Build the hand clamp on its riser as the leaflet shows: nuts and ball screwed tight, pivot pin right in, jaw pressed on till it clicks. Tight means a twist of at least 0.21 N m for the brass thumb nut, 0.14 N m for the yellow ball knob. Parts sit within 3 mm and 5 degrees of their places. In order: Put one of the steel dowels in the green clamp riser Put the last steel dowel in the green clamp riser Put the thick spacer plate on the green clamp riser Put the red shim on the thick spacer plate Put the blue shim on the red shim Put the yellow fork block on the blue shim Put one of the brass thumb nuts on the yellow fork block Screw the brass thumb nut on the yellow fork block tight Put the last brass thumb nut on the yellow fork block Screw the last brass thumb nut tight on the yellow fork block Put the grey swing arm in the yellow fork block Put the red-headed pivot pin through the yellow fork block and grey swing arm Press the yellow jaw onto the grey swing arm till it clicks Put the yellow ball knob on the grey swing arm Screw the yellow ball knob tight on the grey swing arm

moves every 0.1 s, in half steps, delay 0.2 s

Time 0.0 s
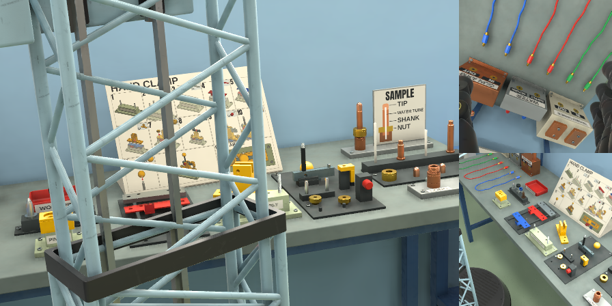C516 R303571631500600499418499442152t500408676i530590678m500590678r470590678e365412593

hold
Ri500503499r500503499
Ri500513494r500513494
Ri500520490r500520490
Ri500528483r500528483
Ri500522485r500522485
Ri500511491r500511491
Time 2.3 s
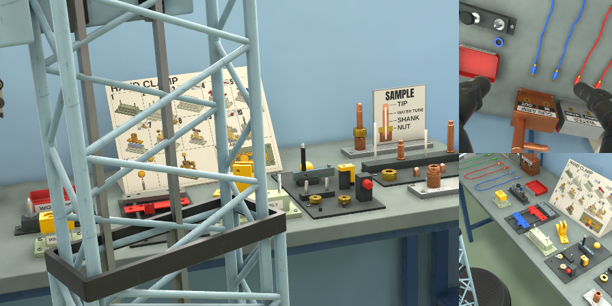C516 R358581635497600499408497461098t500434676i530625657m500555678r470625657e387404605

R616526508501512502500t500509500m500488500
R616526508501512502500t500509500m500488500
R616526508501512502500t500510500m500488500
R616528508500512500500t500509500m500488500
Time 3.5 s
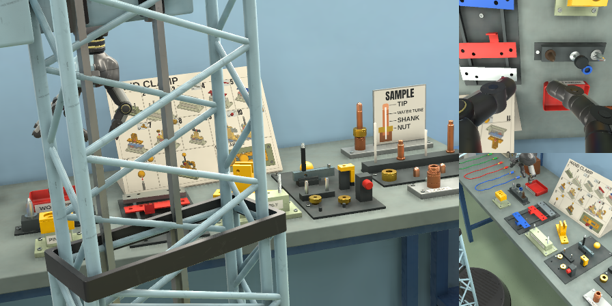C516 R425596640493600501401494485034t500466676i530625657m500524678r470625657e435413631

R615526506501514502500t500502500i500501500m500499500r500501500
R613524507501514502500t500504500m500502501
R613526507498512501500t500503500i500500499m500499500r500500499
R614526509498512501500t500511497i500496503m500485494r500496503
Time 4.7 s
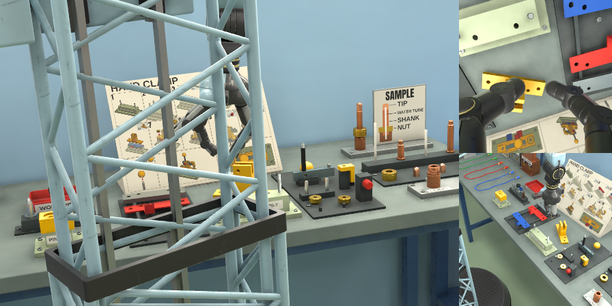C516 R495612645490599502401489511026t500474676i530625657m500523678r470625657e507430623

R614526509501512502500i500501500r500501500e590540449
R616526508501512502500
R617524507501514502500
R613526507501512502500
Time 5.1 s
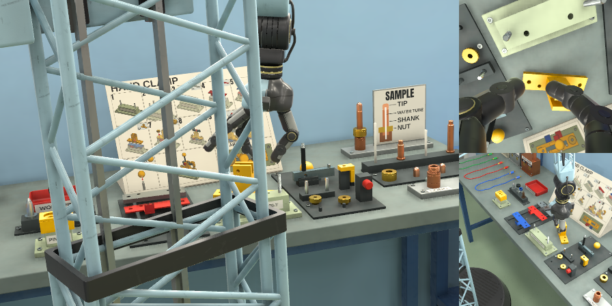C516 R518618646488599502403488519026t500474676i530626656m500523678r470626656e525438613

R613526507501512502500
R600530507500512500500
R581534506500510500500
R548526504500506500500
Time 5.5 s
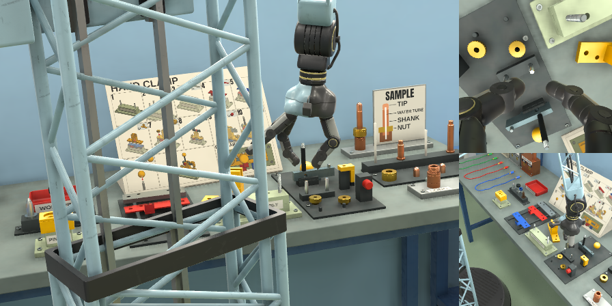C516 R540623648487599503405487528026t500474676i530624657m500523678r470624657e540448602

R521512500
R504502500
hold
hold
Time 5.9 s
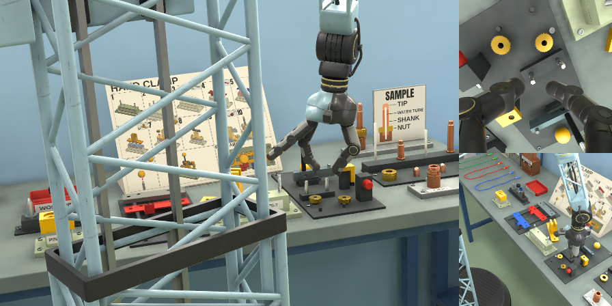C516 R547627648487599503406487530026t500474676i530624657m500524678r470624657e543453600

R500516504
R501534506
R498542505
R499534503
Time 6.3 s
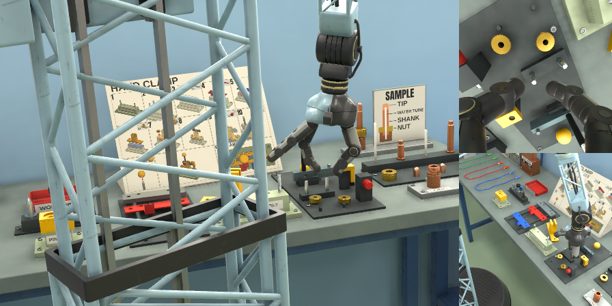C516 R547630649487599503406487530026t500474676i530624657m500524678r470624657e544456601

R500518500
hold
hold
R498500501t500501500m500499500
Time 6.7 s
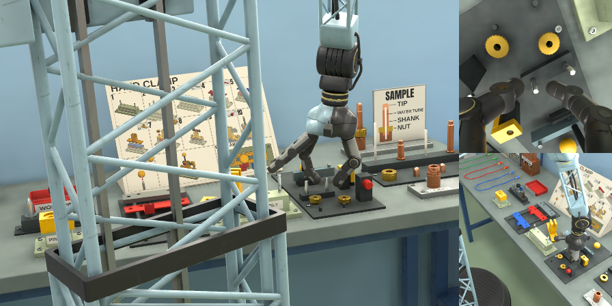C516 R547635649487599503406487530026t500474676i530624657m500524678r470624657e544461602

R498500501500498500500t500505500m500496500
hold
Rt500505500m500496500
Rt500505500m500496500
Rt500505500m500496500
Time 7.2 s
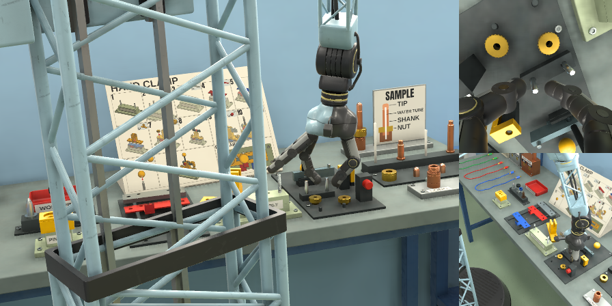C516 R547635649487599503405487529019t500478676i530624657m500520678r470624657e544461602

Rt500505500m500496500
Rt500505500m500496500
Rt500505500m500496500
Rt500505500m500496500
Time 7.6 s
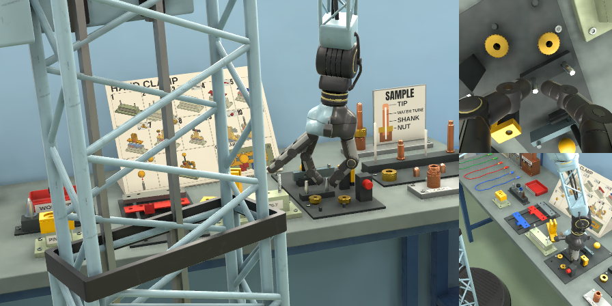C516 R547635649487599503405487529008t500484676i530624657m500515678r470624657e544461602

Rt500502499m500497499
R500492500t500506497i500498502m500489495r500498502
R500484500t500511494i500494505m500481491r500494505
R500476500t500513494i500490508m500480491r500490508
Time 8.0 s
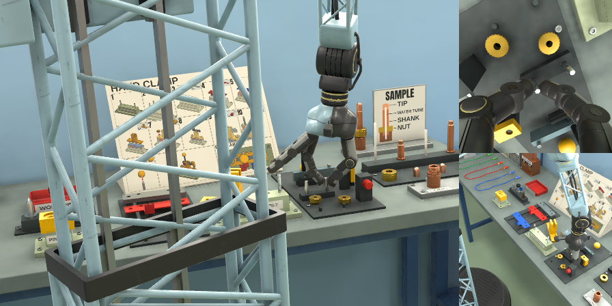C516 R547634649487599503405487529004t500486676i530624658m500514678r470624658e544460602

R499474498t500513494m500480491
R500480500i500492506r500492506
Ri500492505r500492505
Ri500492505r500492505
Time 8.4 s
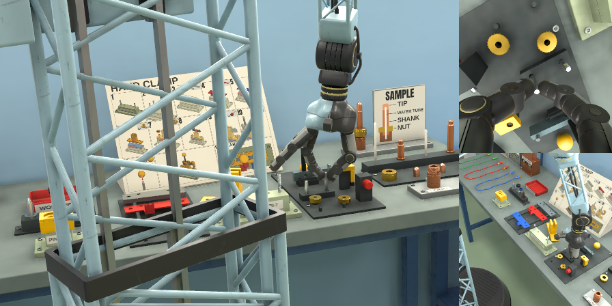C516 R547630649487599503405487529002t500487675i530615665m500513677r470615665e543456601

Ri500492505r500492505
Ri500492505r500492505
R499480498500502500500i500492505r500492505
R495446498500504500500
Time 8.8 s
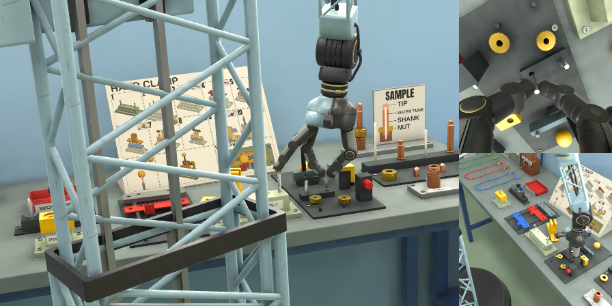C516 R547630649487599503405487529002t500487675i530604672m500512677r470604672e543456601

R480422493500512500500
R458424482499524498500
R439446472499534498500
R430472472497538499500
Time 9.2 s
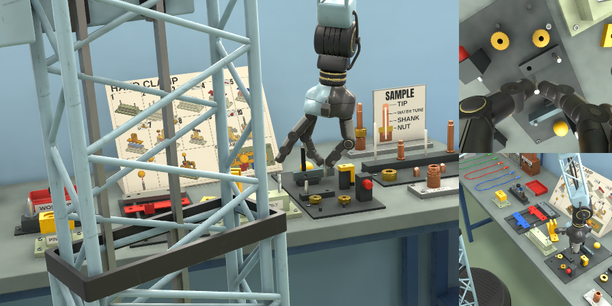C516 R544619648488599504407487535002t500487675i530599675m500512677r470599675e540443600

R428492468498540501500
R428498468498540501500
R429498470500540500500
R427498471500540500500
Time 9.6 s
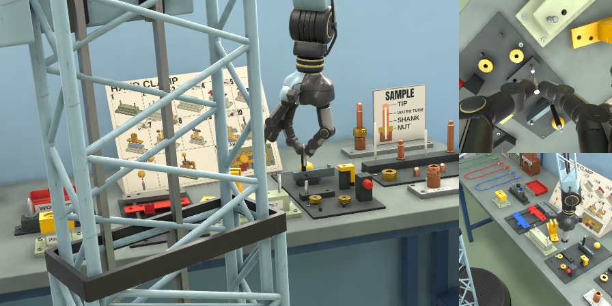C516 R531614642490599506420488559002t500487675i530599675m500512677r470599675e530434606

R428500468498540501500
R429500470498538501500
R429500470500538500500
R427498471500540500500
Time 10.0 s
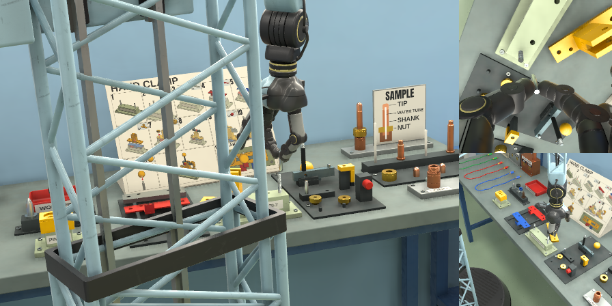C516 R516613636492599509440488579002t500487675i530599675m500512677r470599675e522431613

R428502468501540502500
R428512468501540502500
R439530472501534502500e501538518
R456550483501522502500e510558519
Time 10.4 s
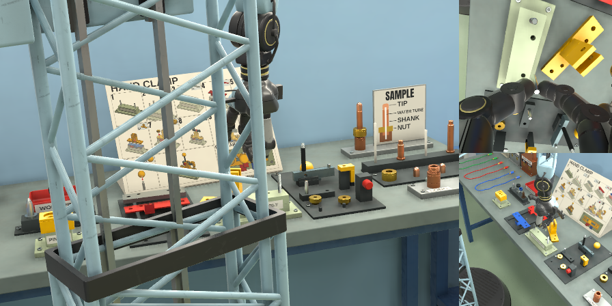C516 R502614630494599511464487593002t500487675i530599675m500512677r470599675e516431618

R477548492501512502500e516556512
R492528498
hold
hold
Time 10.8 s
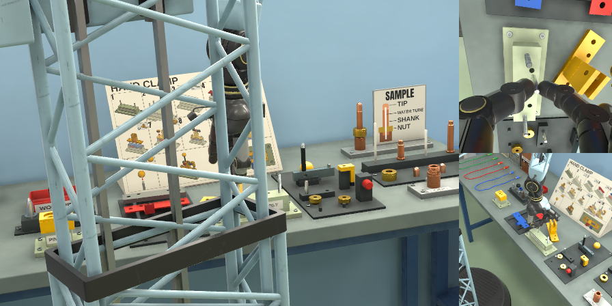C516 R494622627495599513479487597002t500487675i530599675m500512677r470599675e517441621

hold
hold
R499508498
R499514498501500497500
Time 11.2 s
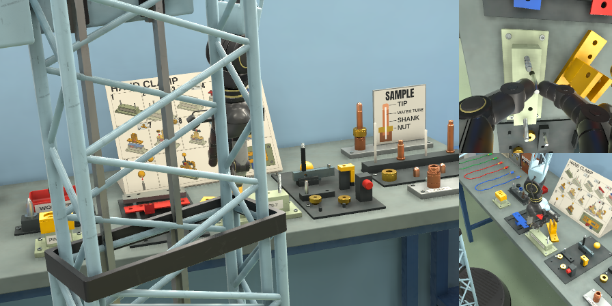C516 R494622627495599513478486597002t500487675i530599675m500512677r470599675e518441621

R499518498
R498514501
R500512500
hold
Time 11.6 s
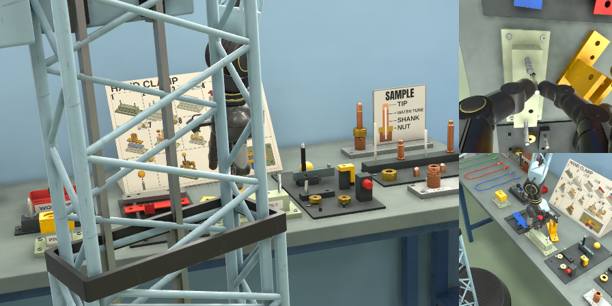C516 R494624627496599513478486597002t500488674i530599675m500513677r470599675e517443622

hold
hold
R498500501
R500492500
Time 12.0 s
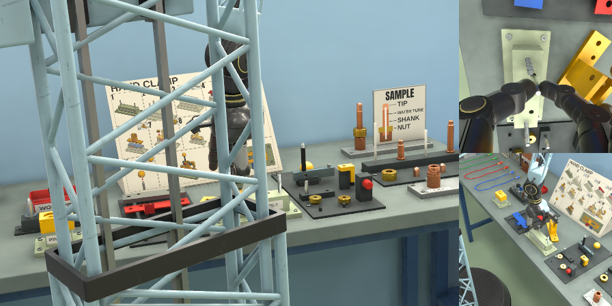C516 R494625627496599513478486597002t500489674i530599675m500513677r470599675e517443622

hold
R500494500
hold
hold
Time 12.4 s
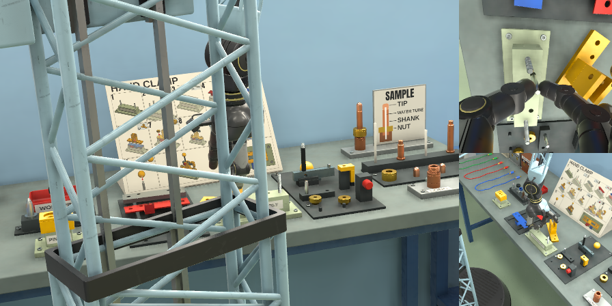C516 R494624627496599513478486597002t500488674i530599675m500513677r470599675e517442622

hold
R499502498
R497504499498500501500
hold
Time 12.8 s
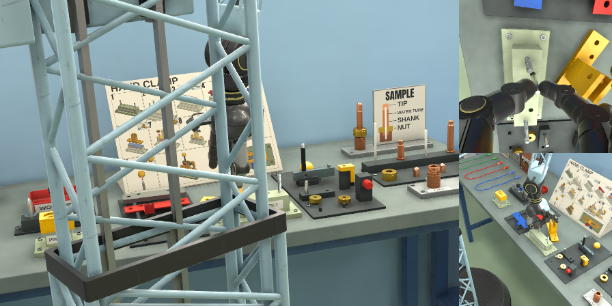C516 R494624627496599513478486597002t500488674i530599675m500513677r470599675e517442622

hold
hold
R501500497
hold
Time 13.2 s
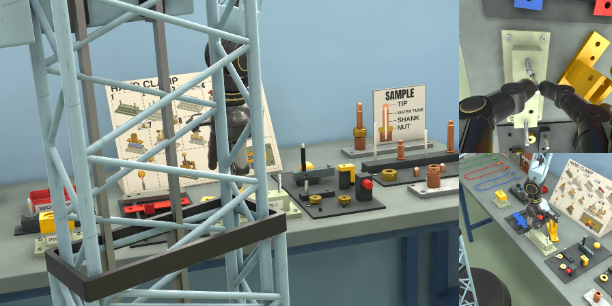C516 R494624627496599512478487597002t500488674i530599675m500513677r470599675e516442622

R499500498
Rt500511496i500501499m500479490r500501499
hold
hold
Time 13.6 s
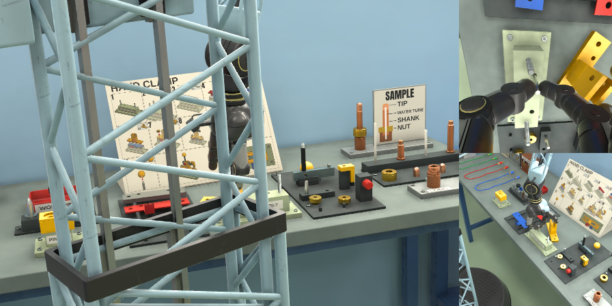C516 R494624627496599512478487597002t500488675i530599675m500513677r470599675e517442622

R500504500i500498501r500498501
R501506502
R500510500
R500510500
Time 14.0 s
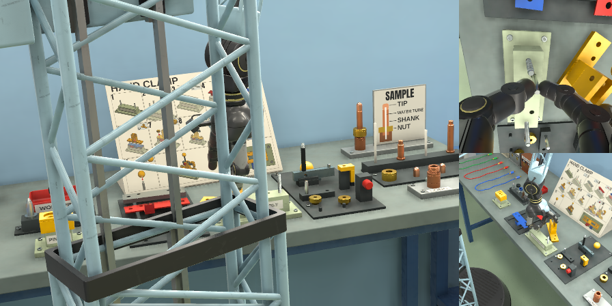C516 R494625627496599512478487597002t500488675i530598675m500513677r470598675e517443622

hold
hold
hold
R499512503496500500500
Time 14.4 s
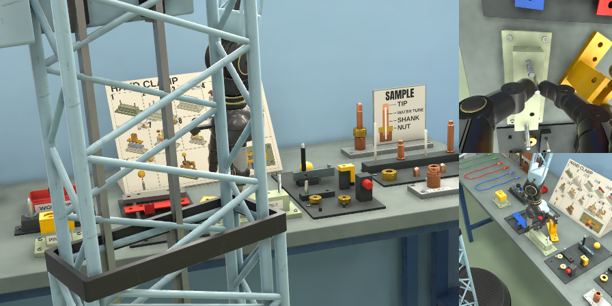C516 R494626627496599513478486597002t500488675i530597676m500513677r470598675e517444622

R501520502t500508497m500484493
R498524501496500500500t500503499m500494498r500498501
R498524501t500499500m500501500r500497502
R498520501r500495503
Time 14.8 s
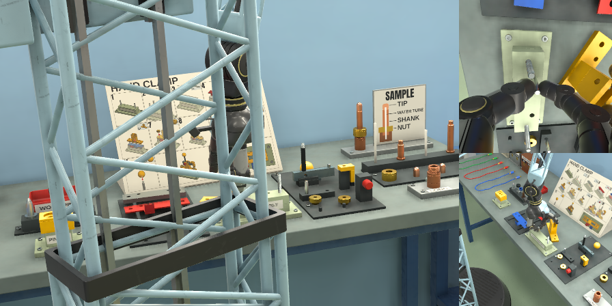C516 R494628627496599514479485597003t500488675i530597676m500514678r470605671e518446622

Rt500499500r500494503
Rt500499500m500500499r500494503
Rt500497500m500502500
Rt500491500i500509495m500507500r500497502
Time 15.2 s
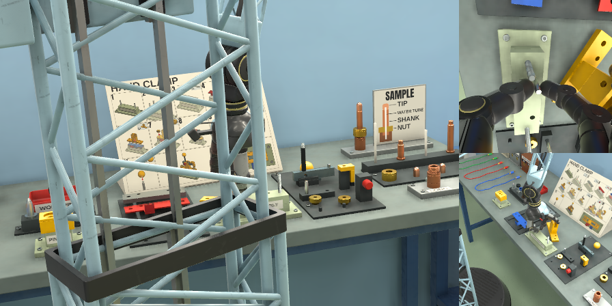C516 R495628627496599515480484597006t500486675i530597676m500515678r470608669e520448621

Rt500489500i500516490m500508500r500503498
Rt500497500i500516490m500501500r500506496
R498484501t500497500i500515489m500501500r500507495
R499450503t500495501i500512491m500502501r500511492
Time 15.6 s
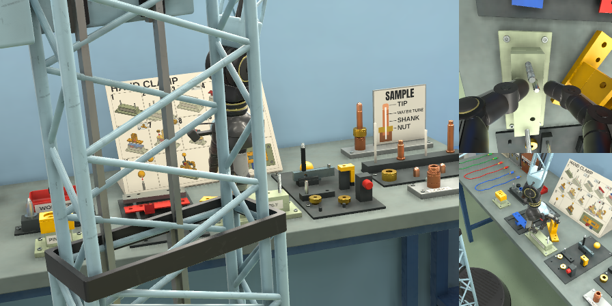C516 R494629627496599514479486597020t500479675i530610668m500522677r470612666e519448622

R510424506496496500500i500509493r500509493
R526420511497490499500i500506495r500506495
R555446525497480499500m500501500
R579482537498472501500i500502498r500502498
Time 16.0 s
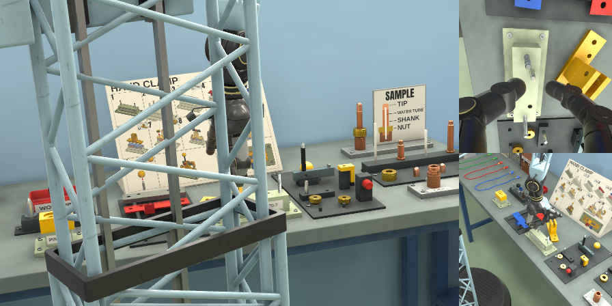C516 R496617628496599511476488596025t500475676i530622659m500523678r470623659e513434621

R594506543500468500500
R596512543501466502500r500503497
R595510544503466501500
R595510546503466501500
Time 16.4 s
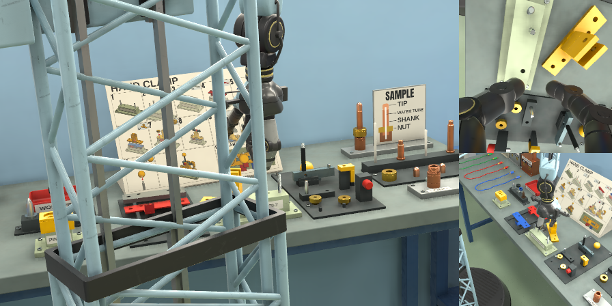C516 R513615636493599509456489589026t500474676i530624657m500523678r470622659e520432615

R592518543502468499500
R584528541502470499500
R556542529502480499500
R527552513502490499500
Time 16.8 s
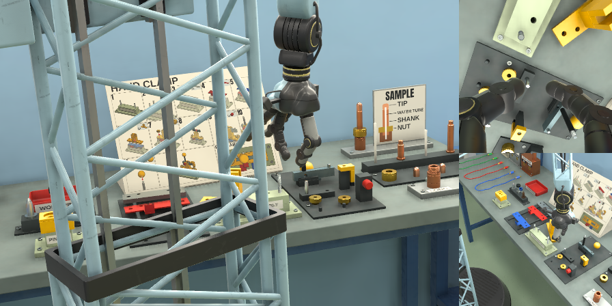C516 R531619645491599508436488576026t500474676i530624657m500523678r470622659e531439609

R504542503
hold
R498502501
hold
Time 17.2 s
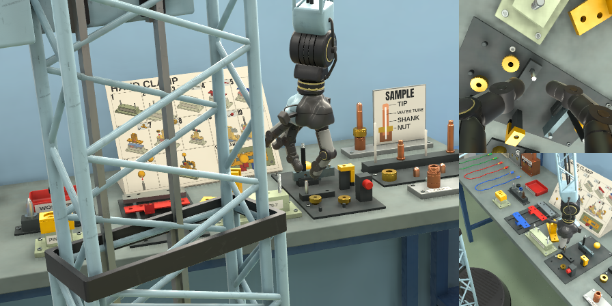C516 R535627647491599508433487573026t500474676i530624657m500523678r470622659e534448609

hold
R500518500
R499536498
R499544498
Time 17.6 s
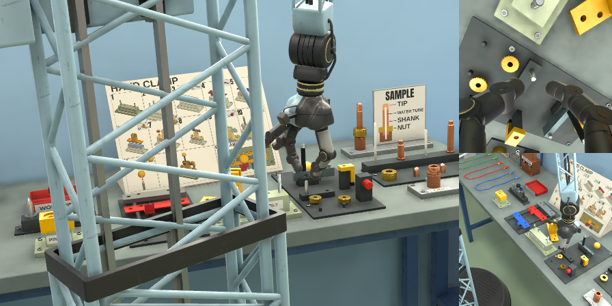C516 R535629647491599509433487573026t500474676i530624657m500523678r470622659e534448609

R500538500
R500522500
hold
hold
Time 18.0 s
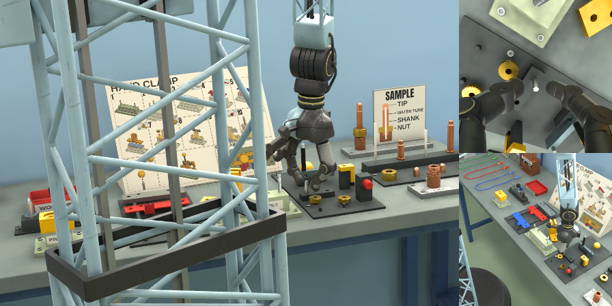C516 R535635647491599509433487573026t500474676i530624657m500523678r470622659e535456611

Rt500501500m500498500r500502498
Rt500505500m500495500
Rm500495500
Rm500495500r500503497
Rt500505500m500495500
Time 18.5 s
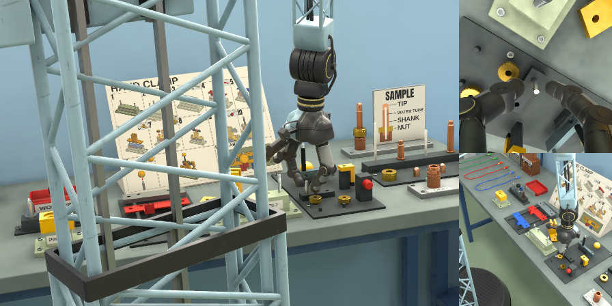C516 R535635647491599509433487573021t500476676i530624657m500521678r470621660e535455611

Rm500495500
Rt500504500m500495500
Rt500504500m500495500
Rt500504500m500495500
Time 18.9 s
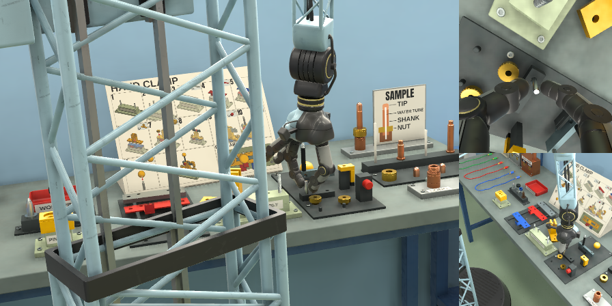C516 R535635647491599509433487573009t500482676i530624657m500514678r470621661e535455611

Rt500504500m500494500
Rt500502499i500500501m500495498
Rt500507497i500495504m500487494r500501499
Rt500512494i500493506m500480489r500497503
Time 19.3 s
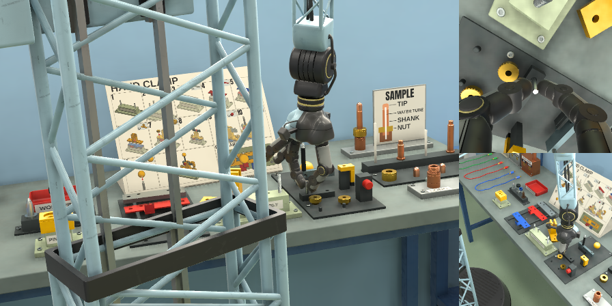C516 R535635647491599509433487573005t500484676i530624657m500512679r470621661e535455611

Rt500514494i500492506m500479489r500493505
Rt500514494i500492506m500479490r500492506
R499492498i500492506r500492506
R499482498i500492505r500492505
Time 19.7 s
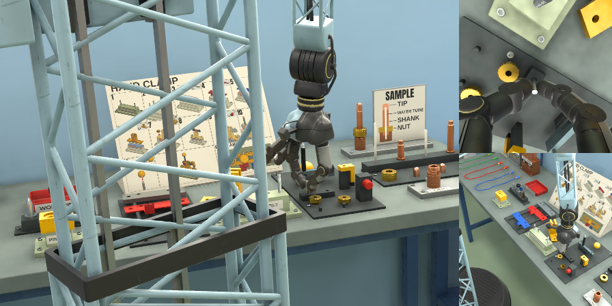C516 R535635647491599509433487573002t500485675i530616664m500510678r470614666e535455611

R500474500i500492505
R500472500i500492505r500497502
R500480500i500492505r500495503
Ri500492505r500494503
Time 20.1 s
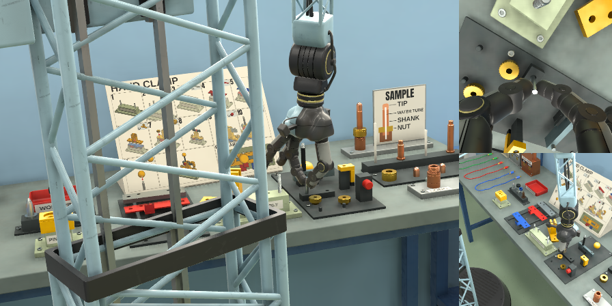C516 R535631647491599509433487573002t500485675i530606670m500510678r470606671e534451610

Ri500491504r500497502
Ri500493503r500497501
hold
R493488495500506500500
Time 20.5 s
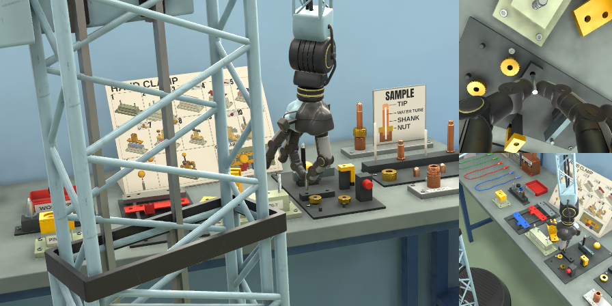C516 R535630647491599509433487573002t500485675i530597675m500510678r470602673e534450610

R479470486498514501500r500497501
R463452477498522501500r500496502
R449444469497530499500
R442442463496536497500
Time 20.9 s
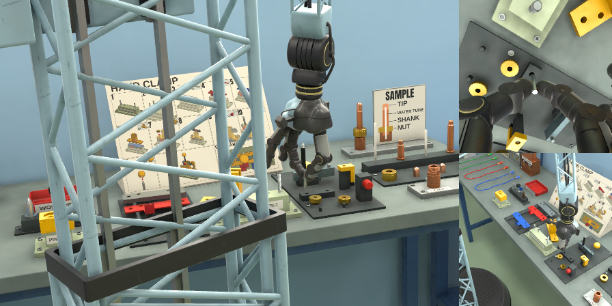C516 R532626645491599509438488577002t500485675i530595676m500510678r470598675e531444610

R438442461496538497500
R440444460497540499500
R440446460497538499500
R448474467496532500500
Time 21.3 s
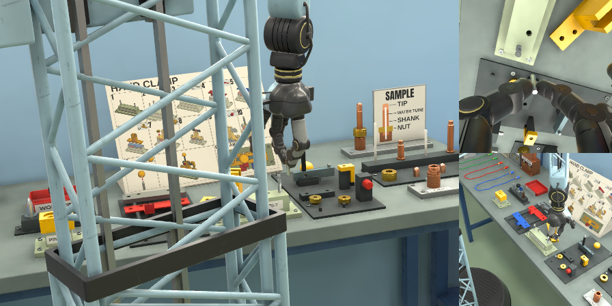C516 R519613637495599509462489592002t500485675i530595676m500510678r470595676e521430613

R462524480497522499500
R481564490498512501500e512560526
R495574496e524572519
R502554499e523554508
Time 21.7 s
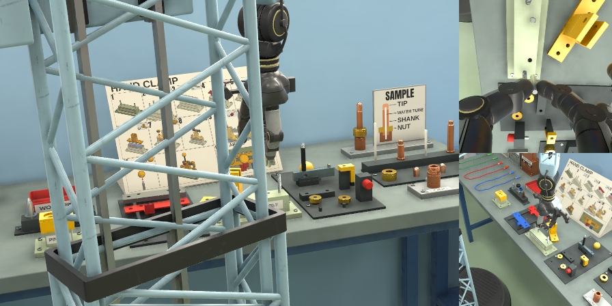C516 R511613632497600509478491597002t500485675i530595676m500510678r470595676e516432617

R499528498e510528506
Re503506501
hold
hold
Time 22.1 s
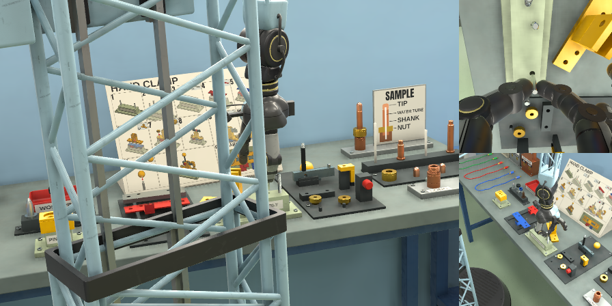C516 R511622631497600509479491597002t500485675i530595676m500510678r470595676e519439619

R503506501
R503514501
R500518500
R500514500
